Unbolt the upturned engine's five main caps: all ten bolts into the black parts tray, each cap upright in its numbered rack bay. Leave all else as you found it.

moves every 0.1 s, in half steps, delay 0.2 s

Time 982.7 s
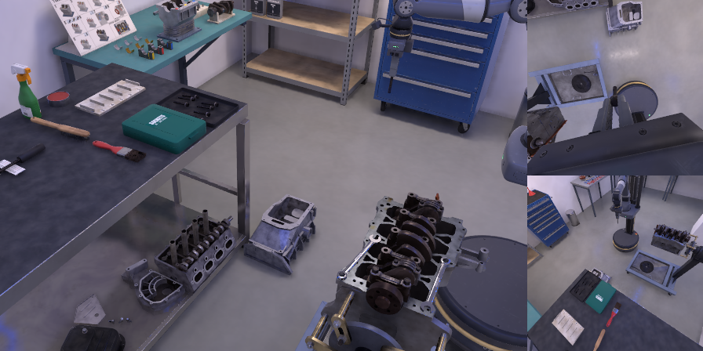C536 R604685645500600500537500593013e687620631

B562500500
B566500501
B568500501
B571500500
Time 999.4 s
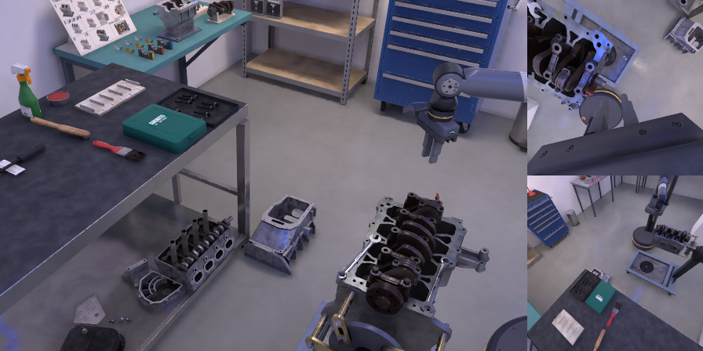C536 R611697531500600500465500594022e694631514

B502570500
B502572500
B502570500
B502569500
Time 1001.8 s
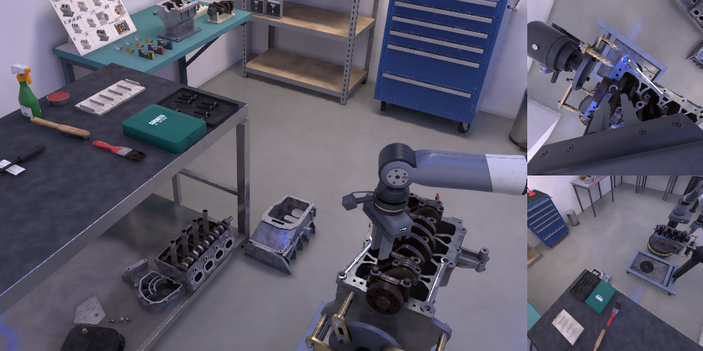C536 R566704451500600500463500593022e648632436

R502514500
hold
hold
R502508500
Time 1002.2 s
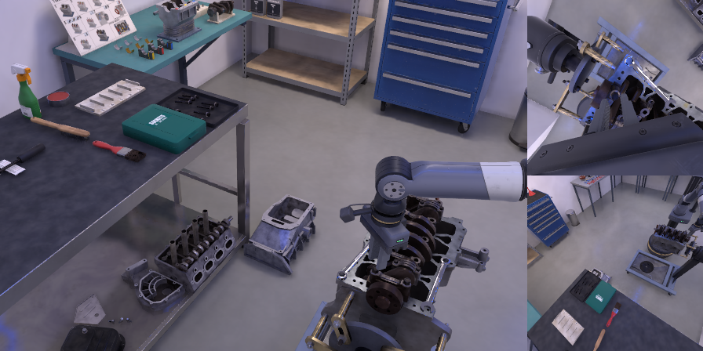C536 R566708450500600500462500593022e647633436

R500518500
R500518500
R502512500
R502510500
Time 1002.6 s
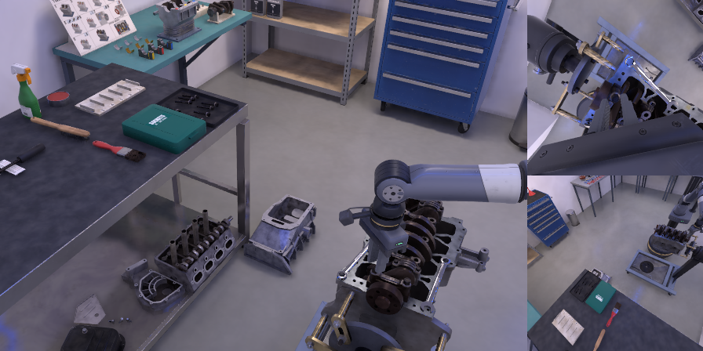C536 R565711450500600500462500593022e646634436

R502510500
R504510501
R504508501
R504504501
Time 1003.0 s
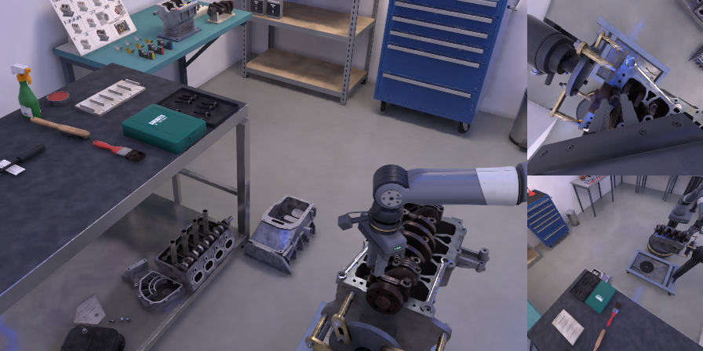C536 R565714450500600500462500593022e646634436

hold
hold
R502498502500498502478
hold
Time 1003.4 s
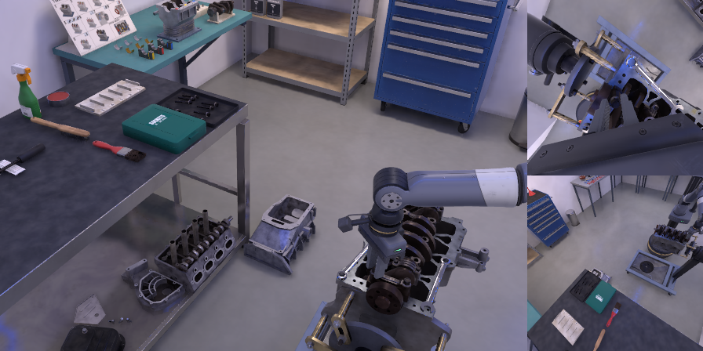C536 R565715450500600500462500593022e646634436

R504498501500500500500
hold
hold
hold
hold
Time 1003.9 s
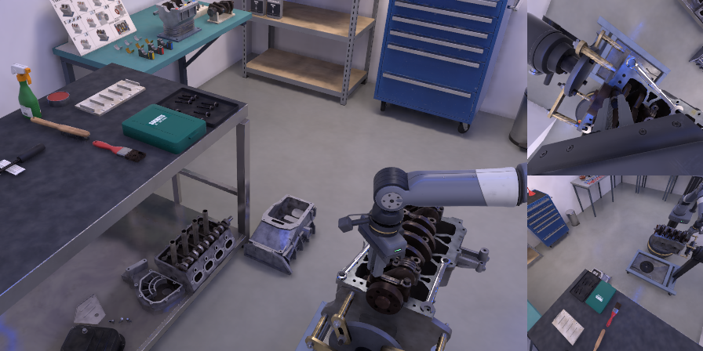C536 R565715450500600500461500592013e646634436

hold
R504498501500482500500
R504498503500462500500
R504498503500452500500
R504498503500452500500
R504498503500452500500
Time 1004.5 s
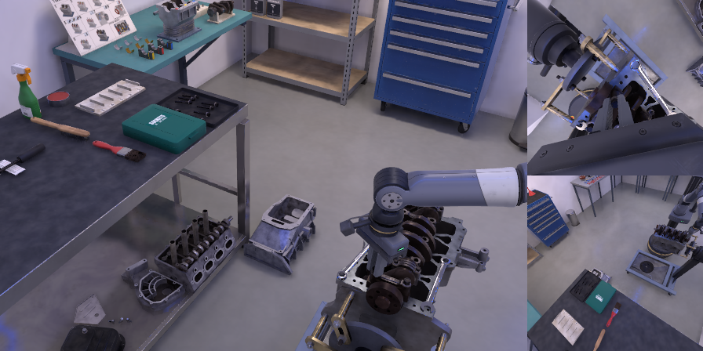C536 R565715450500600500442500582013e646634436

R504498503500456500500
R502498502500472500500
hold
hold
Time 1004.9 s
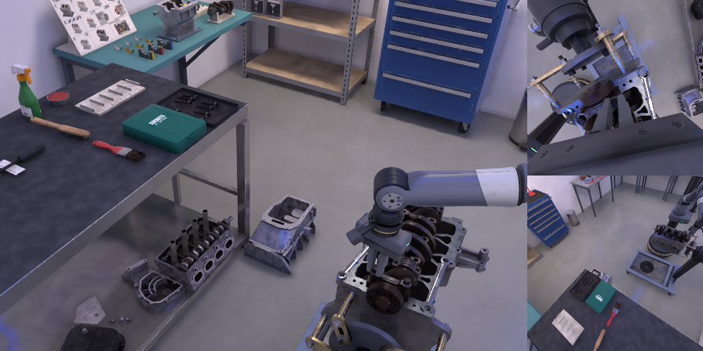C536 R565715450500600500421500561013e646634436

R502498502500454500500
R502498502500408500500
R502498502500390500500
R501498504500390500500
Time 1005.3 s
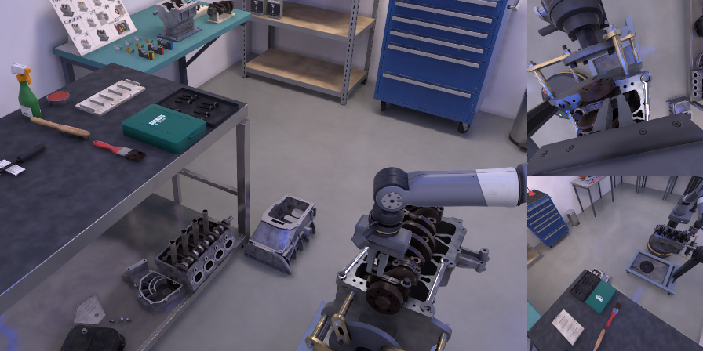C536 R565715450500600500402500522013e646634436

R501498504500390500500
R499498504500386502500
R499498504500388502500
R499498504500390500500
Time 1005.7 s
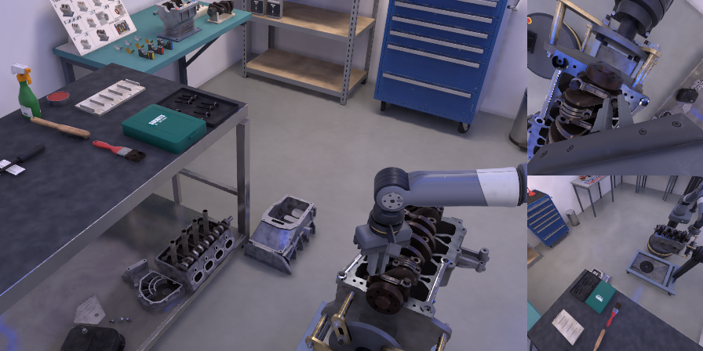C536 R566715450500600500413500451013e646634436

R497498504500388502500
R497498504500388502500
R498498502500390502500
R498498502500390502500
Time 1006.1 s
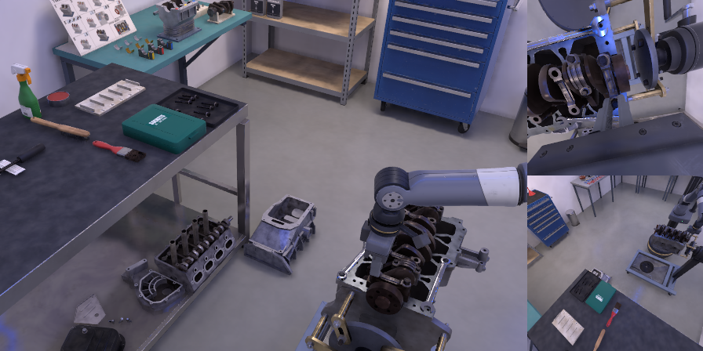C536 R566715450501600500476500403013e646634436

R498498502500388502500
R498498502500386502500
R498498500500388502500
R498498500500388502500
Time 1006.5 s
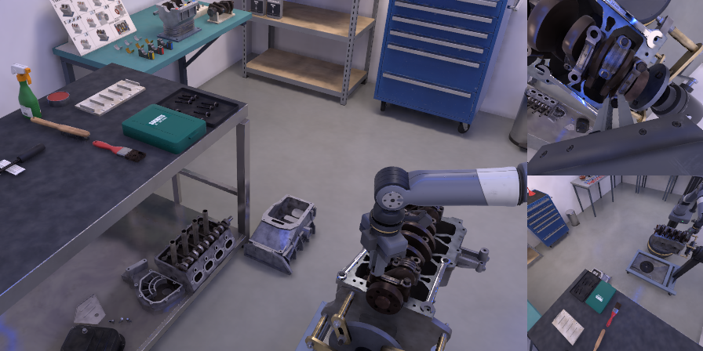C536 R566715451501600500564500423013e646634436

R498498498500390502500
R498498498500388500500
R498498498498388500500
R498498498498388500500
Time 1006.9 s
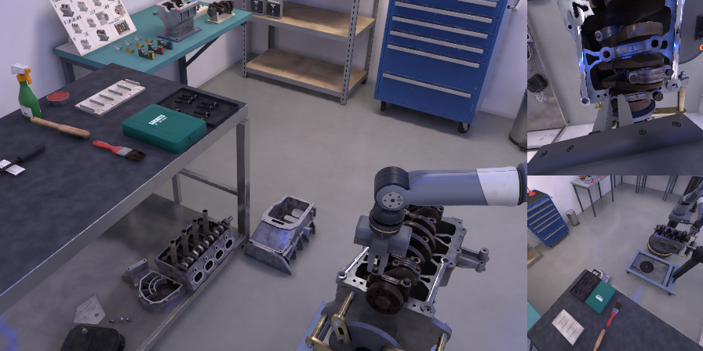C536 R566715451501600501600499495013e646634436

R500498498500390502500
R500496498500390502500
R500496498498388500500
R502496498498398500500
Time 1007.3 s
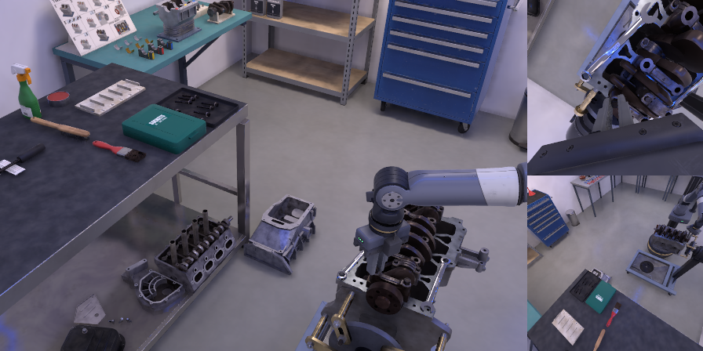C536 R565715451500600501578500563013e646634436

R502496498500434500500
hold
hold
hold
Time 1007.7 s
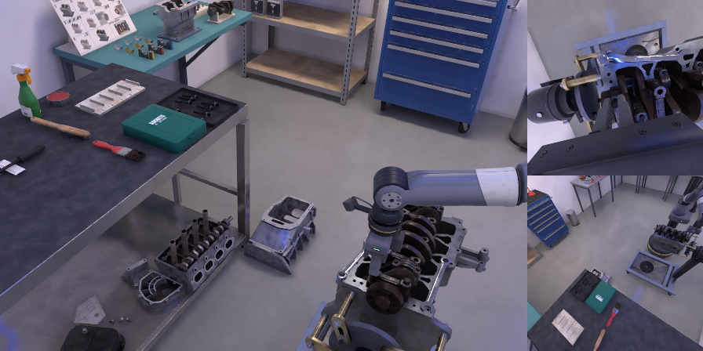C536 R565715451500600501539499592013e646634436

R502496498500500500514
R502496498500500500509
hold
hold
